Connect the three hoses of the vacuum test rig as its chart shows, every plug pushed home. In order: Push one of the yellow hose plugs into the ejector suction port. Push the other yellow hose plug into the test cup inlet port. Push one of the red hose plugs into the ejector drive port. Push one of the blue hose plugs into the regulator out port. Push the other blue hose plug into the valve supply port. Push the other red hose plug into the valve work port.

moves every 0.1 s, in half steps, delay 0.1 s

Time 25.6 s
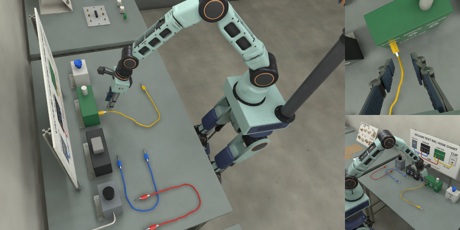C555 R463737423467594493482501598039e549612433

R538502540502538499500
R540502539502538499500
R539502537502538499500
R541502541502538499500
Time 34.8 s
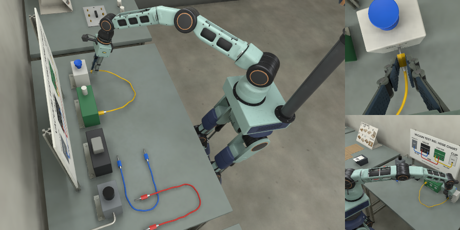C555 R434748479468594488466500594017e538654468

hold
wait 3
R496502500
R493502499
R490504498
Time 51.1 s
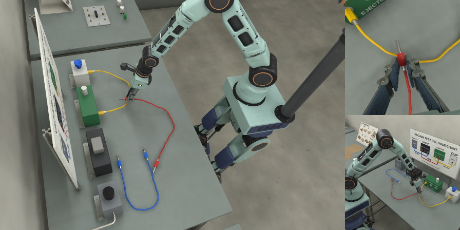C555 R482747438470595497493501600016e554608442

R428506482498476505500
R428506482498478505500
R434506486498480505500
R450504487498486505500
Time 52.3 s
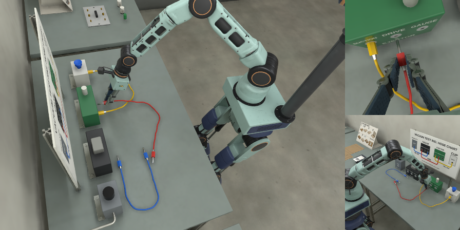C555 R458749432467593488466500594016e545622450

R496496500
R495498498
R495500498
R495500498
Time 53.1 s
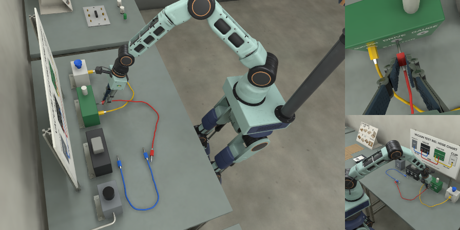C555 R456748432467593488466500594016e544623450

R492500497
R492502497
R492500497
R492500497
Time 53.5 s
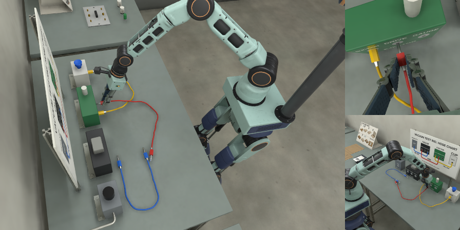C555 R455748431466593487466500594016e543624450

R493500499
R490500498
R490500498498500501500
R489500496
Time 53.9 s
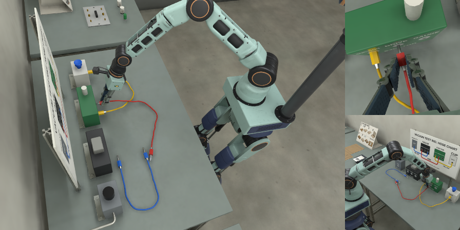C555 R454748431467594487465501594016e543625449

R492500497
hold
R496500500
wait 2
R495500498
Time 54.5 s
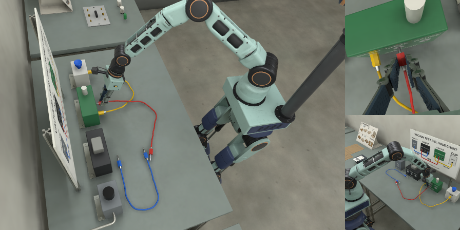C555 R453748431467593487465501594016e542625450

R492500497
R489500496
R488500497
R485500496
R484500494
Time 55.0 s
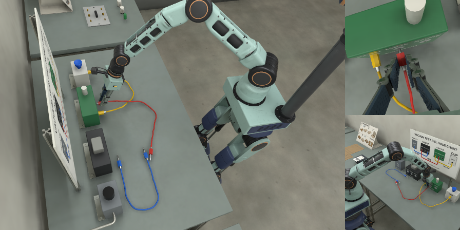C555 R452748430467594487465501594016e542626450

R482500495
R484500494
R484500494
R484500494
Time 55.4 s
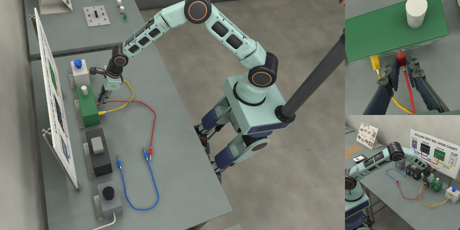C555 R451748430468594487465501594016e541627449

R484500494
R484500494
R484500494
R481498493
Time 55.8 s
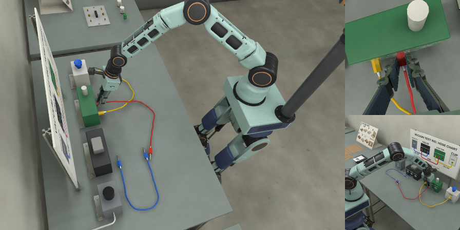C555 R450748429468594487465501594016e540628448

R479498492
R478498490
R475498489
R473500488
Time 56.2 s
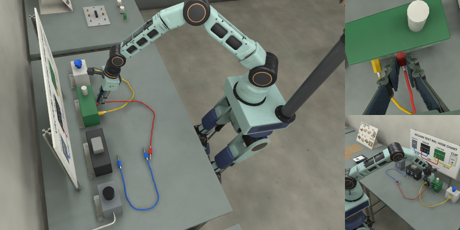C555 R450748429469594487465501594016e540628448

R470500487
hold
hold
R478500490
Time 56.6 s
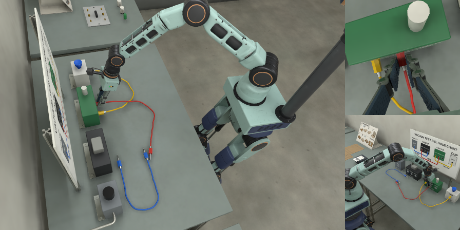C555 R450748429470595488465501594016e539629447

R483500492
R489500494
R493500494
R498500496
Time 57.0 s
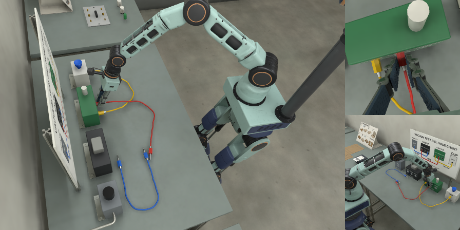C555 R450748429468594487466501594016e540628448

R502502499
hold
R502500499
hold
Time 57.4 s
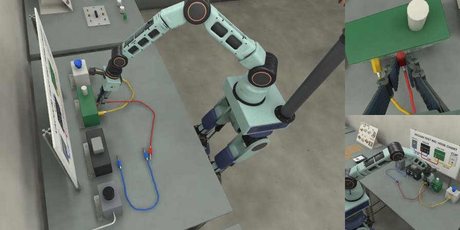C555 R450748429466593487466501594016e541627448

hold
R504500500
R507500501
R509500500
R510498502
hold
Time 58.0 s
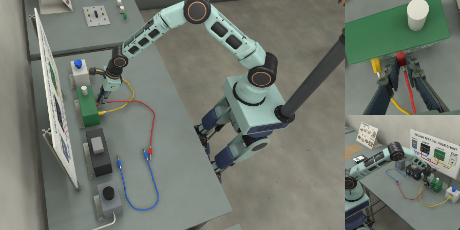C555 R450748429466593487466501594016e541627448

hold
R505500502
R502500499501500497522
hold
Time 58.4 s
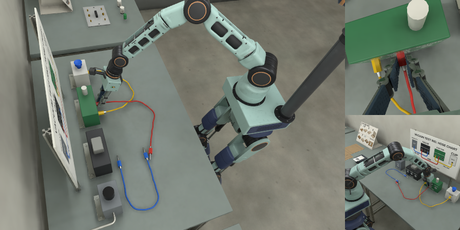C555 R450748429466593487466501594016e541627449

hold
hold
hold
hold
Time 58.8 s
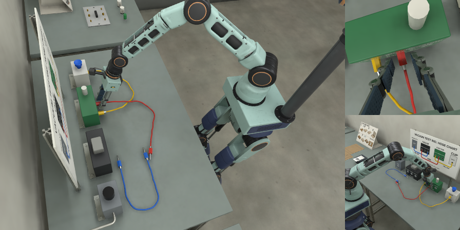C555 R450748429467593487466501594039e541627448

R500498500
R505484502e509490511
R511468504
R518454510
R520452506
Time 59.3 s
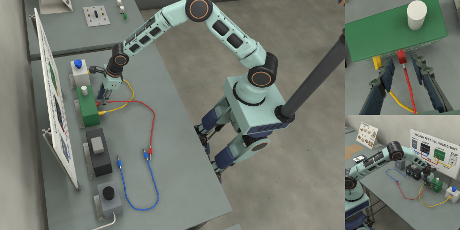C555 R451745430467593487466501594039e543624450

R513470505
hold
hold
hold
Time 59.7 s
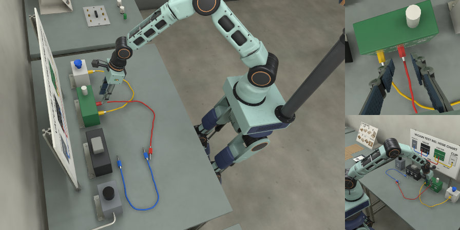C555 R454738431467593487466501594039e547619450

R512494497500504500500
R525486491499512498503
R538478483501520497503
R547474477503526497497
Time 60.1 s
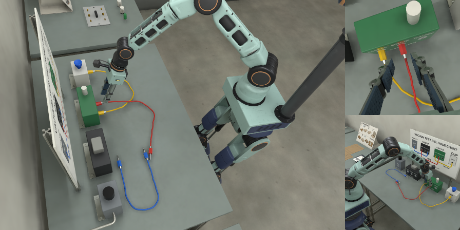C555 R457737430467594488470501595039e548616448

R554472469502532495500
R554474464500536496500
R545486458500536496500
R532494450500538496500
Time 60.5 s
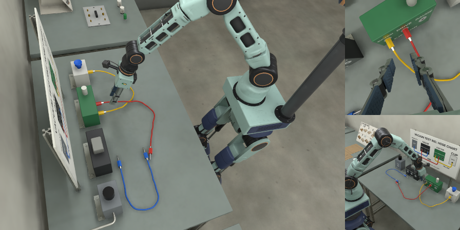C555 R468731423467594497493501600036e555606435

R526502446498538496500
R524504445497536499500
R525504443497538499503
R525504438497538499497
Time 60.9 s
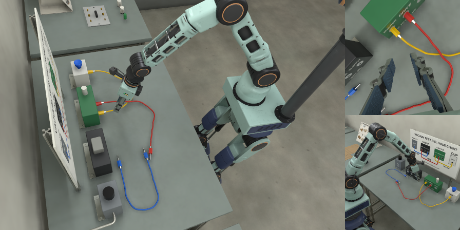C555 R474731412469595504521503598036e559603418

R524502436497538499500
R523502439497538499493
R522502437498536501500
R521504435498536501500
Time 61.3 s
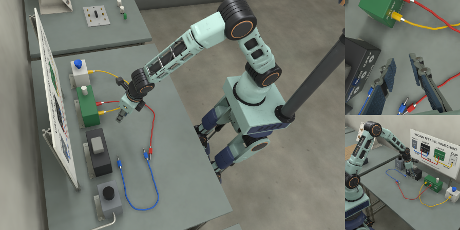C555 R480731398472595511549505587032e562604403

R520504434498538501500
R520506434496538500500
R521508431496538500503
R519512430496538502503
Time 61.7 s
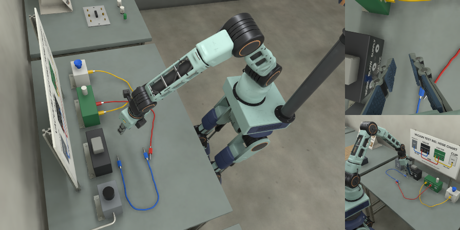C555 R485732382476596517574507567032e566609386

R511520427497534503496
R503526424495532504494
R494536424494530505500
R485542428494526505500
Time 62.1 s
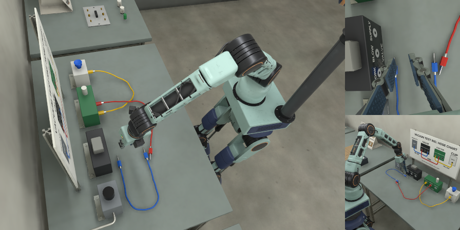C555 R487736367478596520587510547029e567615377

R485538443495518504500
R491526460495512504500
R495512480
hold
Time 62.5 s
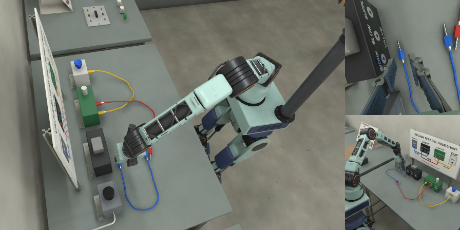C555 R484744354479596520593514533029e565626369

hold
R500500500
hold
R500506500
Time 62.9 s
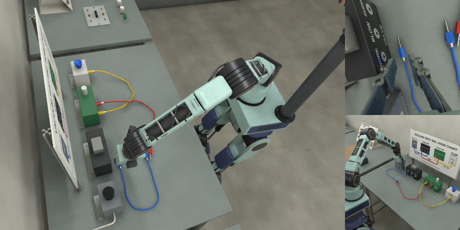C555 R484744354478596520593515532029e565627369

R498510501
R496512502
R496510502
R496510502
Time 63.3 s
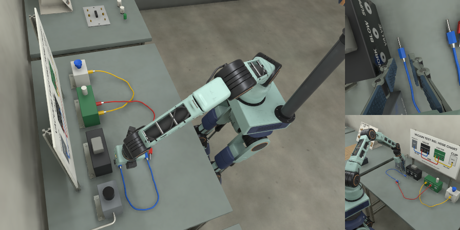C555 R484746354478596520593515532029e564628368

R496510502
R496512502
R499512503
R499510503
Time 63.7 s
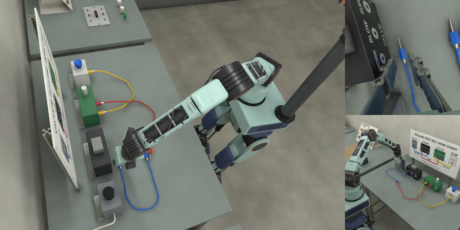C555 R483749354478596519593515532029e563629368

R497510503499502498500
R496510502
R496512502500500500500
R498510501
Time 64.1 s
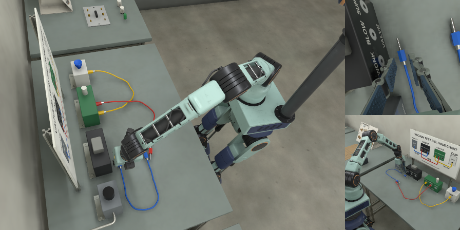C555 R482751355479596519594514532029e562631368

R496510502
R496510502
R496512502
R496510502
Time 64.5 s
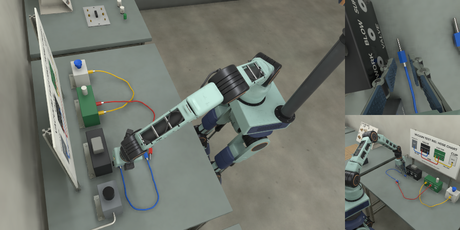C555 R482753355479596519594514532029e561633368

R496510502
R498512501
R498512501
R498510501
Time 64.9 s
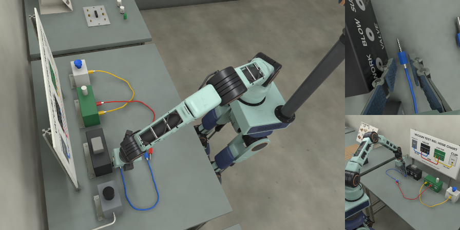C555 R481756355479596519594514532029e560635368

R498510501
R498510501
R498506501
hold
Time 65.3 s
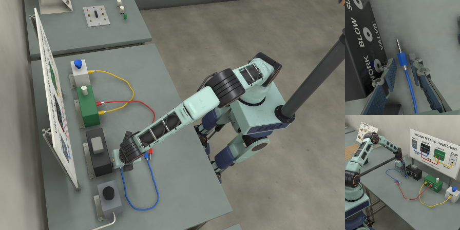C555 R481758355479596519594514532029e559636367

hold
R500502500500502500471
hold
hold
hold
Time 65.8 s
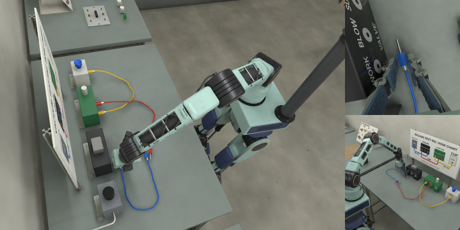C555 R481758355479596520594514531018e559637367

hold
hold
hold
hold
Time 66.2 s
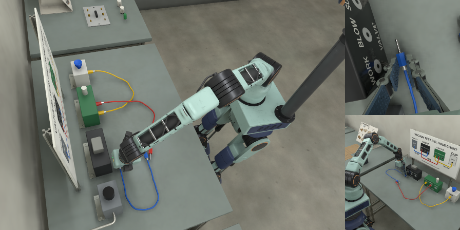C555 R481758355479596520594514531017e559637367

R504488500
R511474500
R518462496500498500500
R523462492501496497500
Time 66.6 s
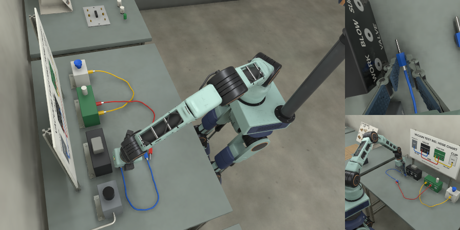C555 R483753355479596519594515532017e561632368

R528470480505484496500e516472506
R531480471506470493500
R533486465505464491500
R534488458505464491500
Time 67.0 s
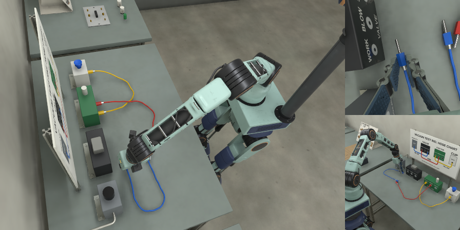C555 R489748351479596519588510546017e564628368

R534492454507464492500
R533496452506464493500
R526498460505464491500
R520498467503464492500
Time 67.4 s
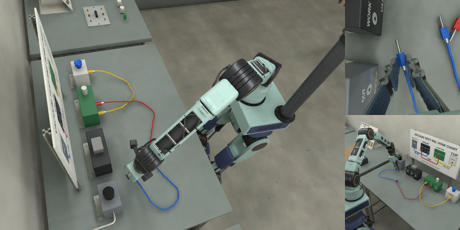C555 R496747341480596517572503569017e567626367

R515500471502464495500
R514500474500462500500
R513500476498462501500
R512502479500462500500
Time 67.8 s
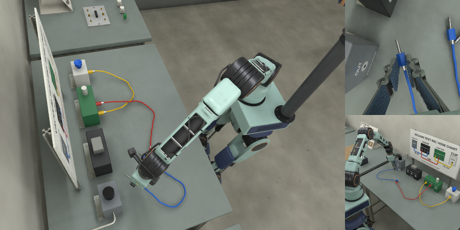C555 R499747335478597513549500587017e568625368

R511502480500462500500
R511502480500462500500
R511502482499462498500
R510504484499464498500
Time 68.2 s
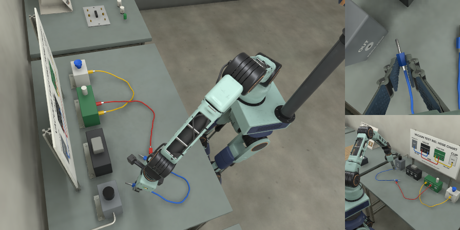C555 R502747330475597506522500598017e568622369

R508504488500464500500
R503502488500462500500
R500502489500462500500
R495504494499462498500
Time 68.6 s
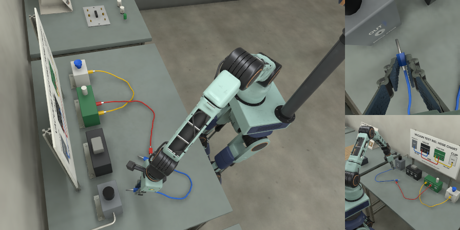C555 R503748327475597499493500600016e567620372

R488502492497466499500
R483502492498472501500
R484502494500478500500
R489500496500484500500
